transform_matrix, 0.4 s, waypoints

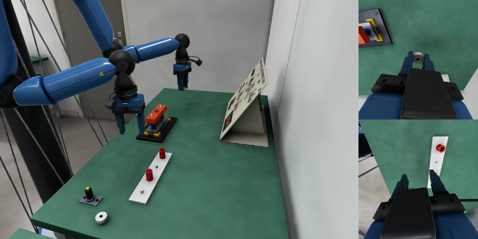R 344 -135 144, 0 1 -100, 100 -5 0, 58. L 489 326 135, 0 0 -100, 50 87 0, 29. Base. Camera 556 -762 512, -7 88 -46, 100 7 -3
right matrix: 0.048 0.999 0.002 0.344 0.999 -0.048 0.005 -0.135 0.005 0.001 -1.000 0.144; gripper: 0.058
left matrix: -0.869 0.495 0.001 0.489 0.495 0.869 0.003 0.326 0.001 0.004 -1.000 0.135; gripper: 0.029
base: 0.000 0.000 0.000

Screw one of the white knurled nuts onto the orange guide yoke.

right matrix: -0.054 0.999 0.002 0.318 0.999 0.054 -0.004 -0.286 -0.004 0.002 -1.000 0.135
left matrix: -0.869 0.495 0.000 0.437 0.495 0.869 0.002 0.239 0.001 0.001 -1.000 0.151; gripper: 0.000
